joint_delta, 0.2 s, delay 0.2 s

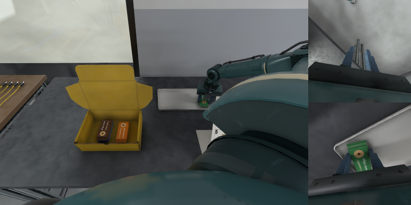R joints 63 89 -99 83 87 -49 51, 325 -616 24, 8 -12 -99, 80 60 0, 47. L joints 103 73 -110 125 89 -82 51, 360 301 185, 0 0 -100, 0 100 0, 30. Torso joints 441. Base. Head -40 46. Camera 91 -52 570, 53 -45 -72, -65 -76 0

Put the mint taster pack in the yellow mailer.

R526540541566478431529490 B500500500 E500500
